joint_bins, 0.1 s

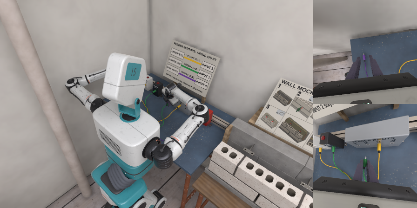R joints 100 1 -100 78 -94 60 -90, 537 139 97, 33 33 -89, -11 -92 -38, 13. L joints 126 93 -114 119 78 -108 113, 327 513 116, 0 30 -96, 100 1 0, 34. Torso joints 306. Base. Camera -391 -615 1130, 55 52 -66, 69 -72 0

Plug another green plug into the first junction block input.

122 121 129 115 130 124 116 0 128 128 128 128 128 128 128 68 128 128 128 128
